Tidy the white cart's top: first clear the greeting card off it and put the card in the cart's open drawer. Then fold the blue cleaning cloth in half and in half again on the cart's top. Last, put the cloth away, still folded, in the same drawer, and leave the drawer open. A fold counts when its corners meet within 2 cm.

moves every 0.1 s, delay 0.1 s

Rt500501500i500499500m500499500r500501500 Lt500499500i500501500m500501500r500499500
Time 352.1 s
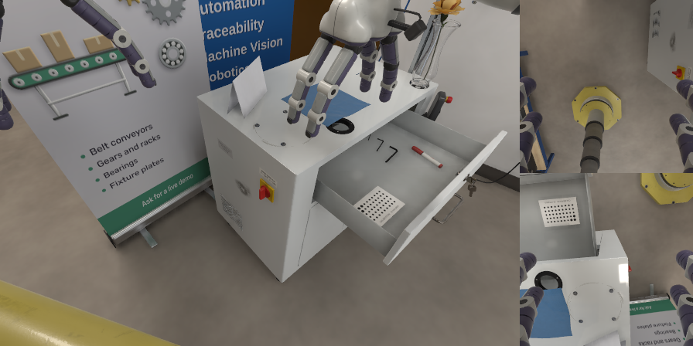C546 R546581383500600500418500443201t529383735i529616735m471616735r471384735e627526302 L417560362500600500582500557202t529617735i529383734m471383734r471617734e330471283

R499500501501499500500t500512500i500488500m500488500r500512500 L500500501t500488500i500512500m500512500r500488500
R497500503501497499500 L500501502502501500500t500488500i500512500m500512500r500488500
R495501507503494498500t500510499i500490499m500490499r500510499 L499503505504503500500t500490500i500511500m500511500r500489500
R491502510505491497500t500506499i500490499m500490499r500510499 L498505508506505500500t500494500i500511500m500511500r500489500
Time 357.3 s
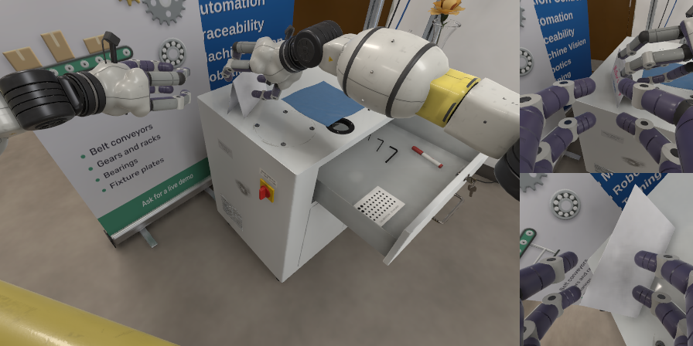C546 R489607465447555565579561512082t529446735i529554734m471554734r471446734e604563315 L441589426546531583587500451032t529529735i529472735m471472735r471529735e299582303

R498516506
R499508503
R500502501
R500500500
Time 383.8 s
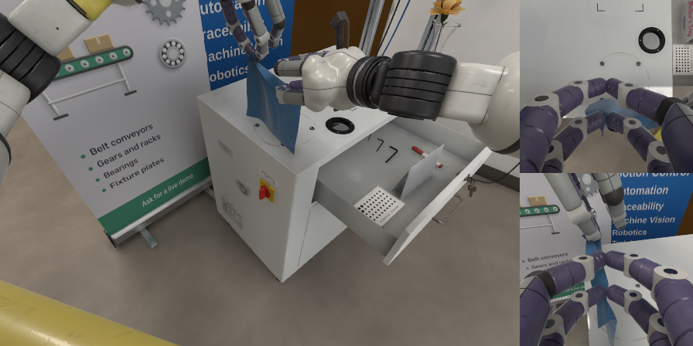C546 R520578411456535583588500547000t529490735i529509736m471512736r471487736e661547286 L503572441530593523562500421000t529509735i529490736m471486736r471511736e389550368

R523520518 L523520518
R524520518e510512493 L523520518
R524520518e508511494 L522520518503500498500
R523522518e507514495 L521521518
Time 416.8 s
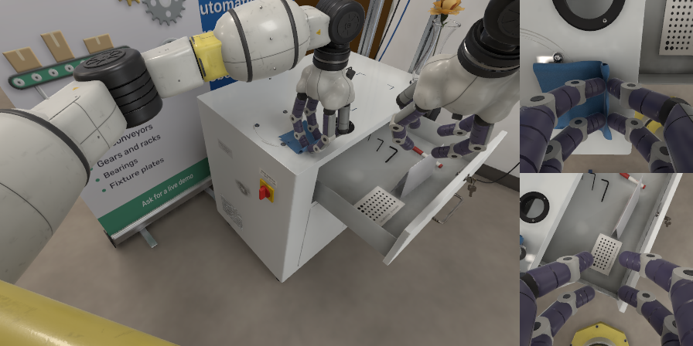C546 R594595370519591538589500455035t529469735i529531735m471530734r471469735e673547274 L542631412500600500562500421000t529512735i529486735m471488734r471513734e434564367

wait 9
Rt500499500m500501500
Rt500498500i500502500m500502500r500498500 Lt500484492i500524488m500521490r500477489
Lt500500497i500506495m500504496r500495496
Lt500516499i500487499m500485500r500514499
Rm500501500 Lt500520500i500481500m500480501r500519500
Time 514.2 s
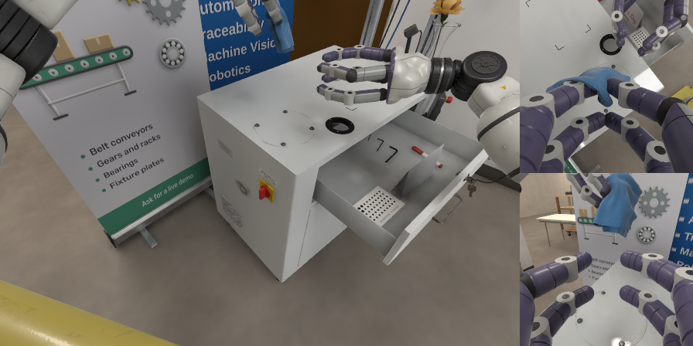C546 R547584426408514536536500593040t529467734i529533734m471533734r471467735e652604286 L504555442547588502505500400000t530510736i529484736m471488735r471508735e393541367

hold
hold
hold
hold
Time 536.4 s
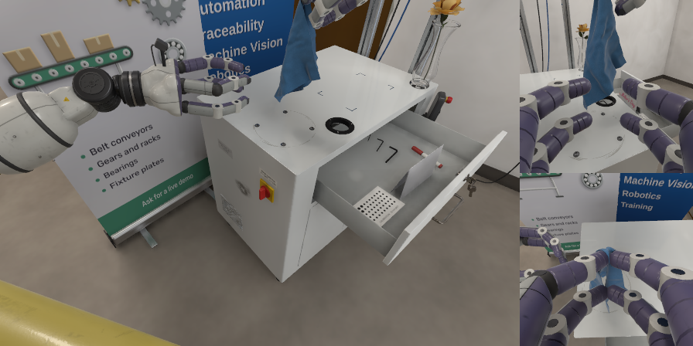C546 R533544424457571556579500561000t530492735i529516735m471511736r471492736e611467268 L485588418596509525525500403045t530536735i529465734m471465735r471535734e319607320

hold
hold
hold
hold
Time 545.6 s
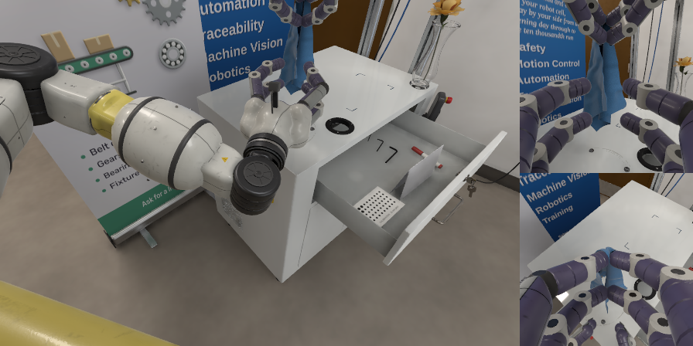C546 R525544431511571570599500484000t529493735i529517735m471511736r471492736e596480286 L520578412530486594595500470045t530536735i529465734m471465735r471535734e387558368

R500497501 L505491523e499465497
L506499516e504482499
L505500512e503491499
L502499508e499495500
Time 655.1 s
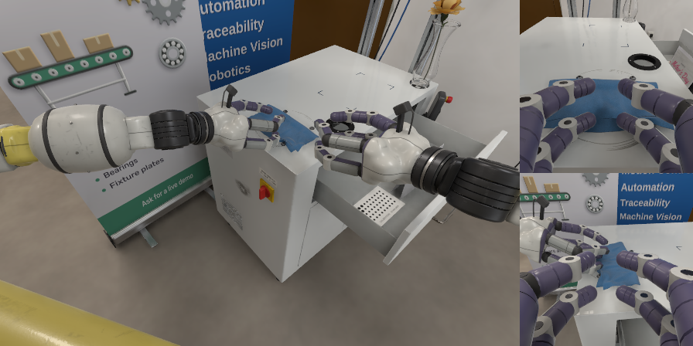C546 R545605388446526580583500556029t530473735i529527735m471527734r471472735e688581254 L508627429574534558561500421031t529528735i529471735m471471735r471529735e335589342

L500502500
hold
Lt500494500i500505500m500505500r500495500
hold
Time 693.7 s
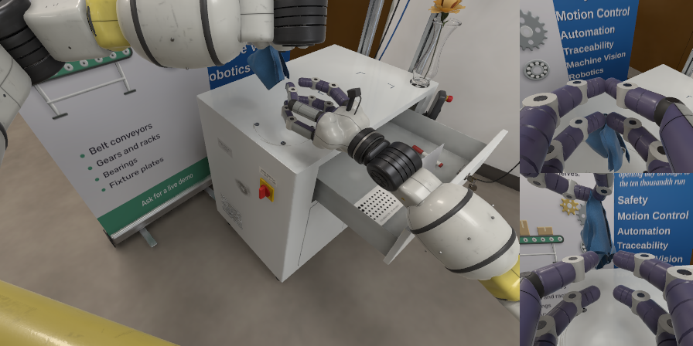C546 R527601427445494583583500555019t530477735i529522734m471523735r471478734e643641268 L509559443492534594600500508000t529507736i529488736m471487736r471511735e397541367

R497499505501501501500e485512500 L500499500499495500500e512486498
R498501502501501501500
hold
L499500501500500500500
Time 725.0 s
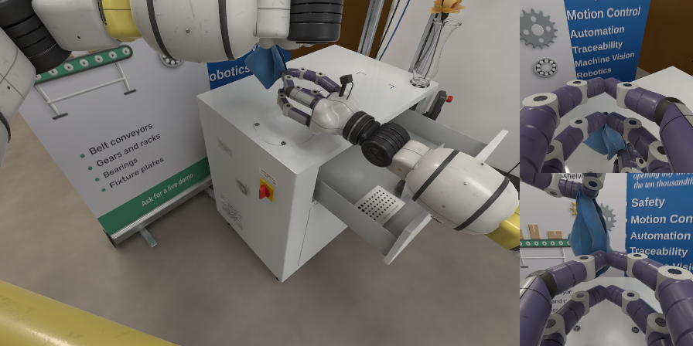C546 R522600441435491575575500566000t530491735i529514735m471508736r471489735e648615284 L509559443487534593599500514000t529507736i529488736m471487736r471512735e402536367

R501498500 L499500500500504500500e489491497
R501497499499499499500 L497499499500507500500e479487495
R502496499 L496499500500510500500
R502494499499498499500 L495500500499514500500
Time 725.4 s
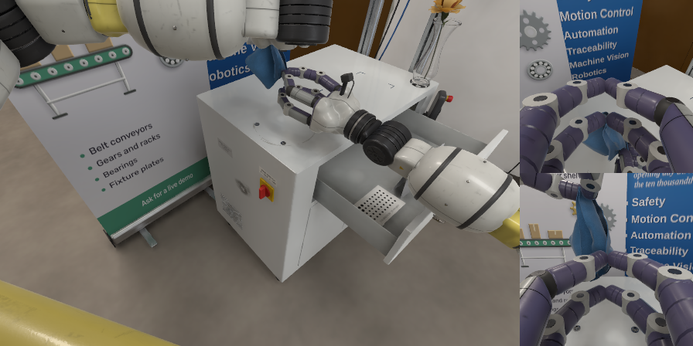C546 R522599440434492575575500566000t530491735i529514735m471508736r471489735e649613284 L509559443493533594600500507000t529507736i529488736m471487736r471512735e398532366

R502495499499498498500 L494501501499516499500
R503493500498498498500 L493500501499517499500
R503494498 L494500500499518500500e449506488
R503493499499498498500 L495499500500518500500e450505486
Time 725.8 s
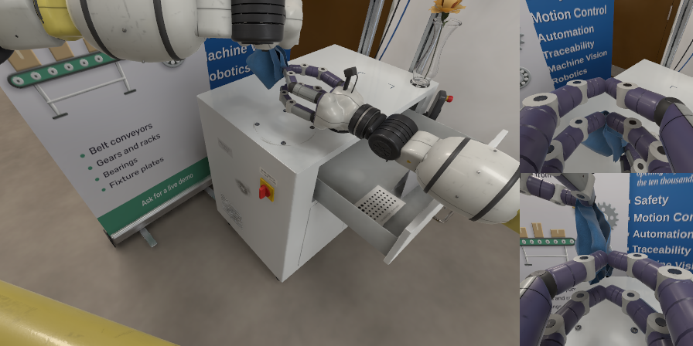C546 R523596440432494574574500568000t530491735i529514735m471508736r471489735e652605285 L508559443514534593599500485000t529507736i529488736m471487736r471512735e381534363

R503494499499498498500 L495500501500518499500
R503493499498498499500 L494500501499517499500
R503494499498498498500 L494500500499518499500e457519485
R503493499498498498500 L495499500500518499500e458520484
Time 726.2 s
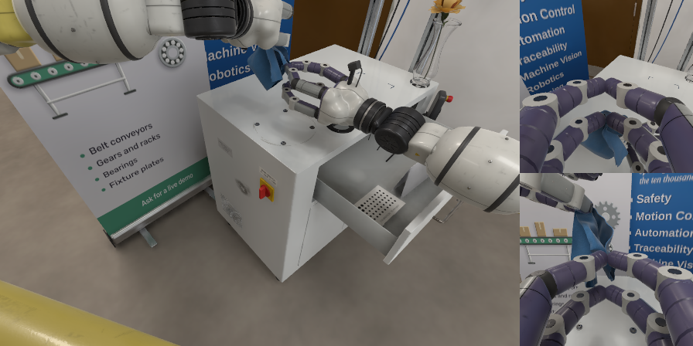C546 R524594439431497572572500569000t530491735i529514735m471508736r471489735e656595286 L507559443535535587593501462000t529507736i529488736m471487736r471512735e362537358

R503492499498498498500 L494500502500518499500
R503489497497498497500e508451504 L495497502500518499500
R504485497496498495500e507437505 L496496502500518500500
R505482497495498494500e504428505 L496495501500517500500
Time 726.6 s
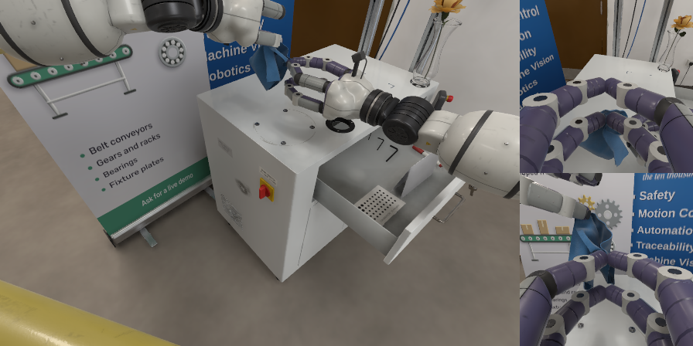C546 R526590438429501571571500571000t530491735i529514735m471508736r471489735e659582287 L506559443556535575580501440000t529507736i529488736m471487736r471512736e347542352

R505482497494498494500e501422502 L496495502499515499500e486500490
R505480496494498493500e496417501 L498494502499514499500e487494490
R504480496494498493500 L497494503499514500500e489493491
R503481497493498493500 L497493503499513500500e493500495
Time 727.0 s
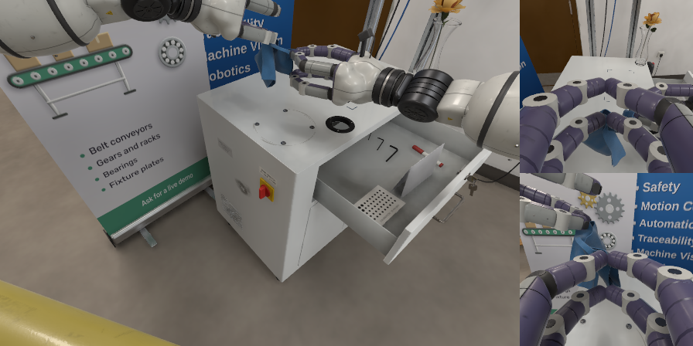C546 R528582437428511569569500572000t530491735i529514735m471508736r471489735e660556288 L506557444570536561566501425000t529507736i529488736m471487736r471512736e339541347

R504481497493499493500e477412496 L498494504499513500500e497508499
R505479497493499492500e472415493 L498494504499513500500e500514503
R504480496493498491500e464416492 L499493504500513501500e503516505
R503478497493499491500e455415490 L500494504500513501500e507514507
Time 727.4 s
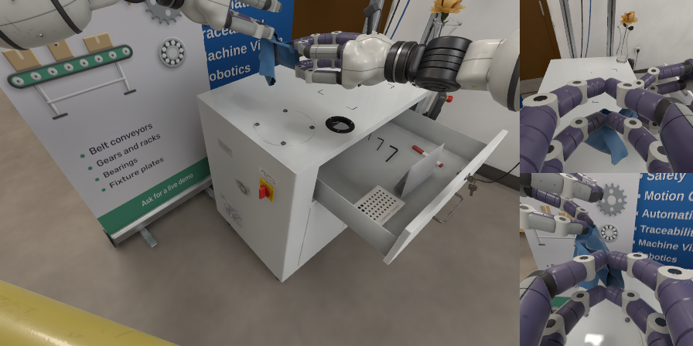C546 R530575435428522566568500574000t530491735i529514735m471508736r471489735e654525286 L505554444580538547550500413000t529507736i529488736m471487736r471512736e337543346

R502477497492499490500e448419488 L501494504499512501500
R501474496491499489500e441422485 L502492504499511502500
R501471496490500488500e431425483 L503491504499511502500
R500469496489501487500e423432483 L504491505499511503500
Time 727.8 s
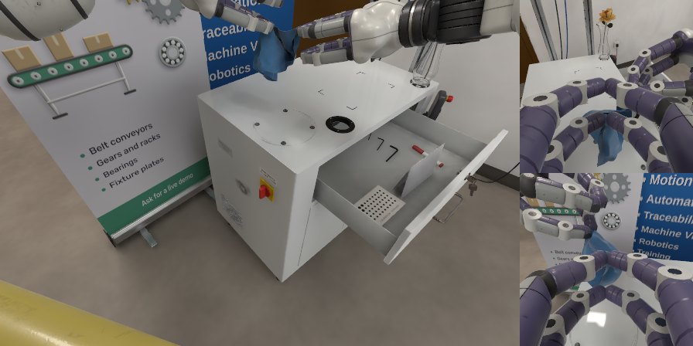C546 R532565433430537561566500575000t530491735i529514735m471508736r471489735e637495281 L506551445586540531533501406000t529507736i529488736m471487736r471512736e342548350

R498468496489501486500e433448485 L504491505499510504500
R498471496490501486500e451467489 L505492505499509504500
R500477497491501488500e465481494 L505493504499507503500
R499484499493500492500e476490498 L504496503499505503500
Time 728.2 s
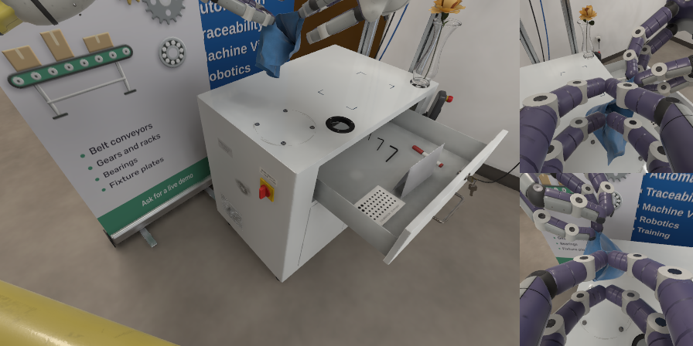C546 R533553431439557554566500575000t530491735i529514735m471508736r471489735e614474276 L508547446588545516518500402000t529507736i529488736m471487735r471512736e351548355

R497490499496500495500e484495500 L502497502500503502500
R498496499498500497500e492498500 L501498501500501501500
hold
R499501501
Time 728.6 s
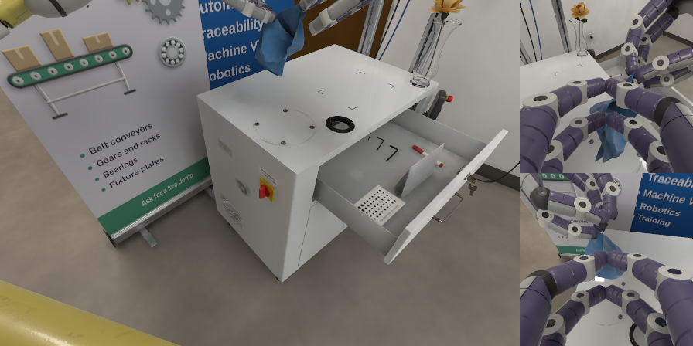C546 R533549430443565551567500575000t530491735i529514735m471508736r471489735e606471275 L508546447587547512514500401000t529507736i529488736m471487735r471512736e357547358

hold
R499500500
hold
hold
R499500500
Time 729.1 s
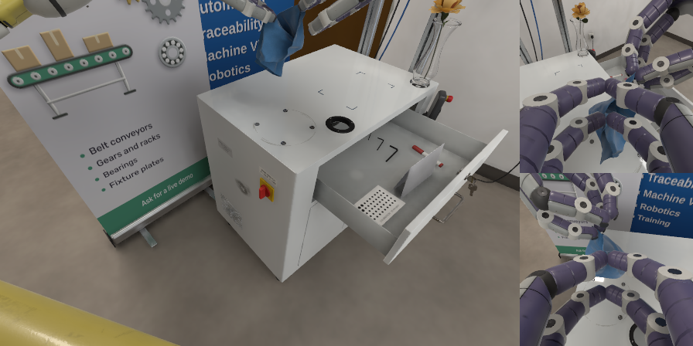C546 R533549431443564551567500575000t530491735i529514735m471508736r471489735e606471275 L508547447587547513514500401000t529507736i529488736m471487735r471512736e357547358

hold
hold
hold
hold
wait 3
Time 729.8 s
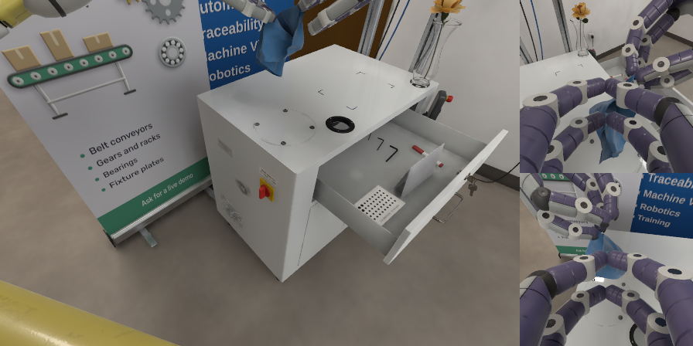C546 R533549430443564551567500575000t530491735i529514735m471508736r471489735e606471275 L508547447587547513514500401000t529507736i529488736m471487735r471512736e356547357

hold
hold
hold
hold
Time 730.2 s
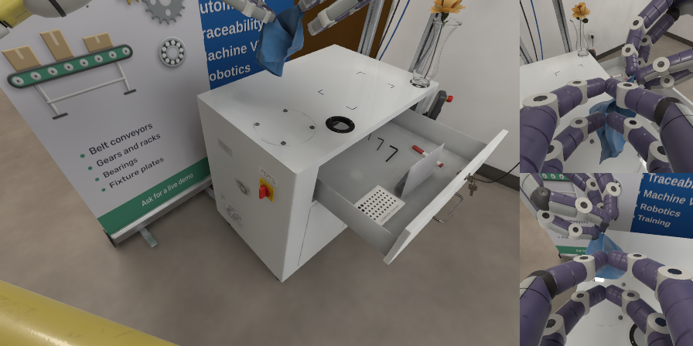C546 R533549431443564551567500575000t530491735i529514735m471508736r471489735e606471275 L508547447587547513514500401000t529507736i529488736m471487735r471512736e356547357

hold
hold
hold
hold
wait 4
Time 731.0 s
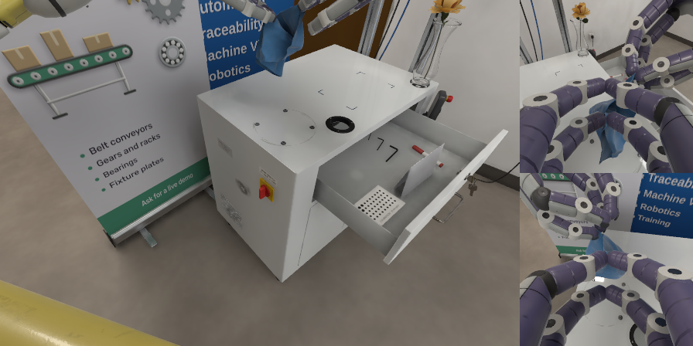C546 R533549431443564551567500575000t530491735i529514735m471508736r471489735e606471275 L508547447587547513514500401000t529507736i529488736m471487735r471512736e356547357

hold
hold
hold
hold
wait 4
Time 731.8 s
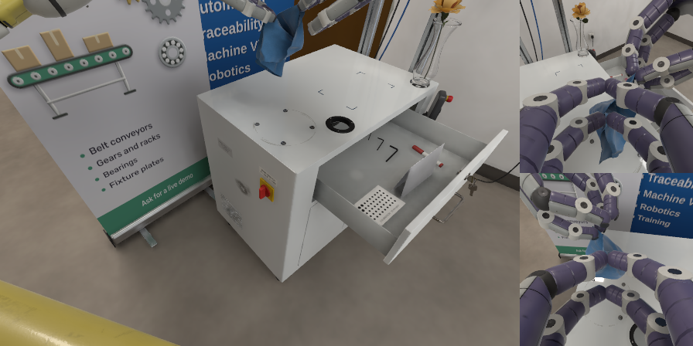C546 R533549430443564551567500575000t530491735i529514735m471508736r471489735e606471275 L508547447587547513514500401000t529507736i529488736m471487735r471512736e356547357

hold
hold
hold
hold
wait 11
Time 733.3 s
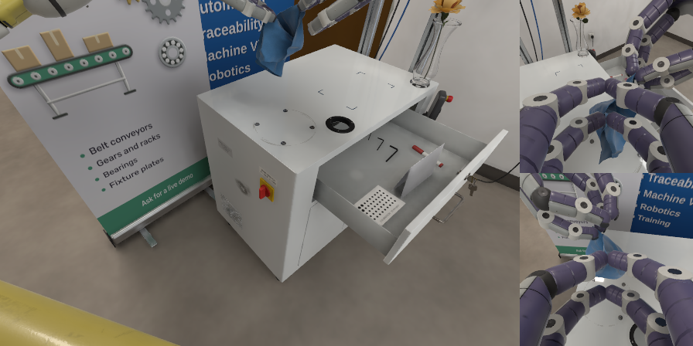C546 R533549431443564551567500575000t530491735i529514735m471508736r471489735e606471275 L508547447587547513514500401000t529507736i529488736m471487735r471512736e356547357

hold
hold
hold
hold
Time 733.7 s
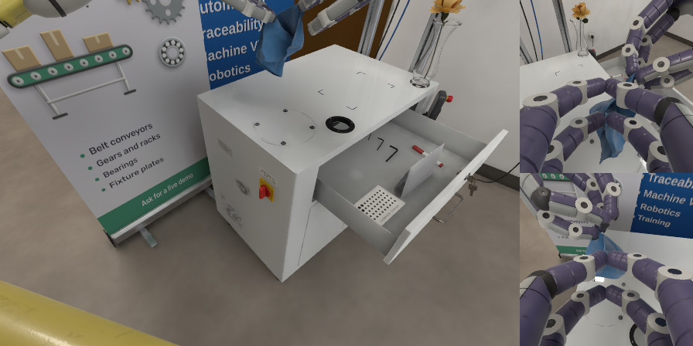C546 R533549430443564551567500575000t530491735i529514735m471508736r471489735e606471275 L508547447587547513514500401000t529507736i529488736m471487735r471512736e356547357

hold
hold
hold
hold
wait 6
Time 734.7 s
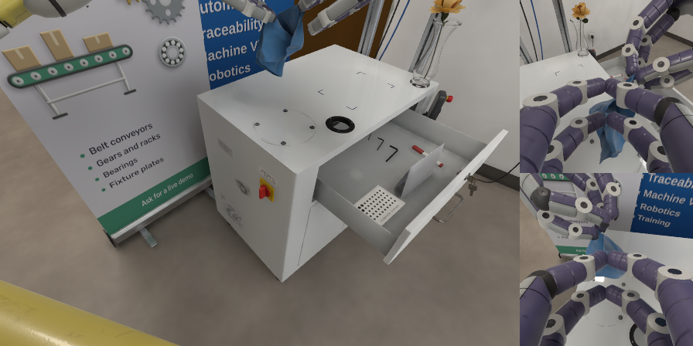C546 R533549431443564551567500575000t530491735i529514735m471508736r471489735e606471275 L508547447587547513514500401000t529507736i529488736m471487735r471512736e356547357

hold
hold
hold
hold
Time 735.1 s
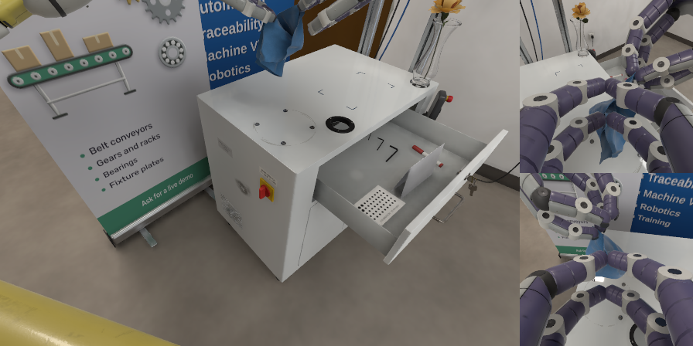C546 R533549431443564551567500575000t530491735i529514735m471508736r471489735e606471275 L508547447587547513514500401000t529507736i529488736m471487735r471512736e356547357

hold
hold
hold
hold
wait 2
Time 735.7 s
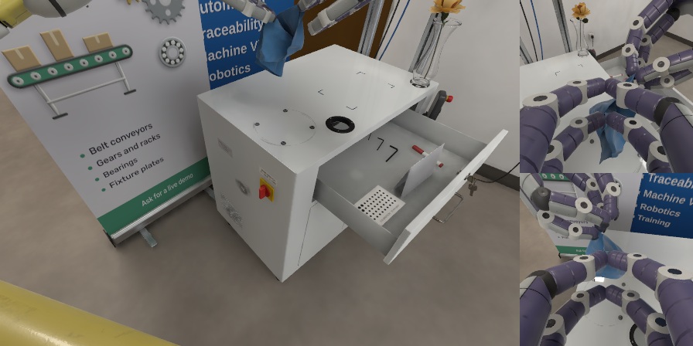C546 R533549430443564551567500575000t530491735i529514735m471508736r471489735e606471275 L508547447587547513514500401000t529507736i529488736m471487735r471512736e356547357

hold
hold
hold
hold
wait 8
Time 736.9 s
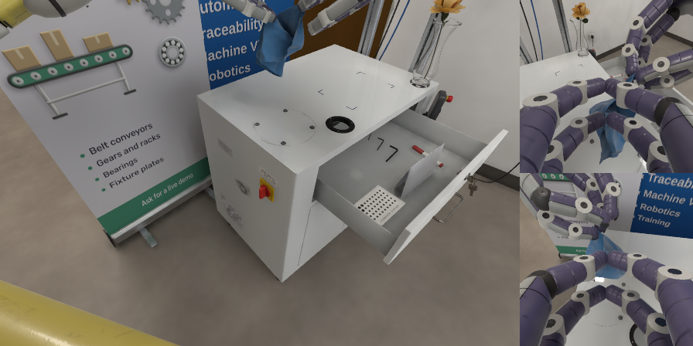C546 R533549430443564551567500575000t530491735i529514735m471508736r471489735e606471275 L508547447587547513514500401000t529507736i529488736m471487735r471512736e356547357

hold
hold
hold
hold
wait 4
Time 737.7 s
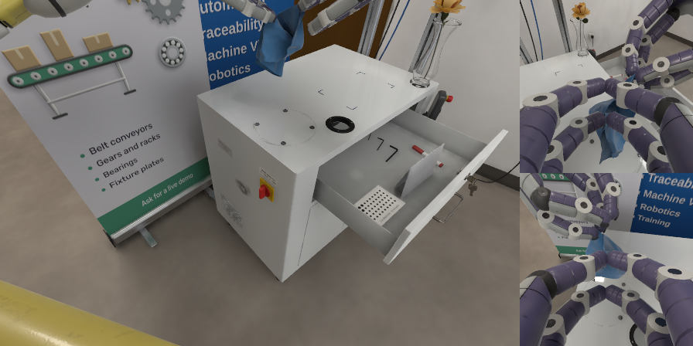C546 R533549431443564551567500575000t530491735i529514735m471508736r471489735e606471275 L508547447587547513514500401000t529507736i529488736m471487735r471512736e356547357

hold
hold
hold
hold
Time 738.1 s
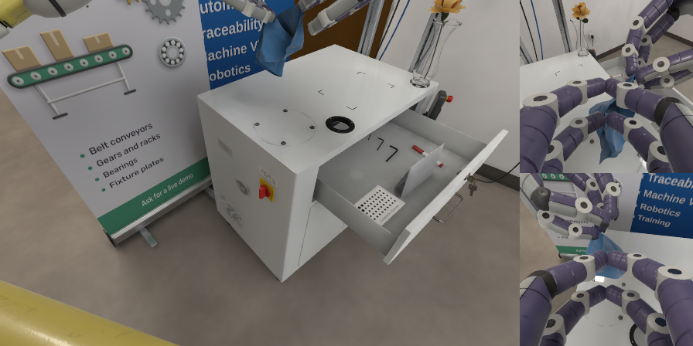C546 R533549430443564551567500575000t530491735i529514735m471508736r471489735e606471275 L508547447587547513514500401000t529507736i529488736m471487735r471512736e356547357

hold
hold
hold
hold
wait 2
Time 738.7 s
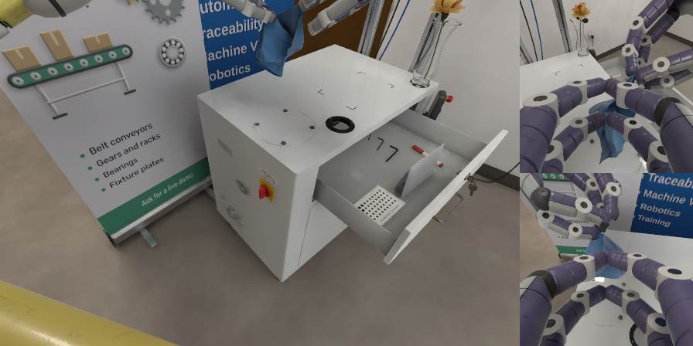C546 R533549431443564551567500575000t530491735i529514735m471508736r471489735e606471275 L508547447587547513514500401000t529507736i529488736m471487735r471512736e356547357

hold
hold
hold
hold
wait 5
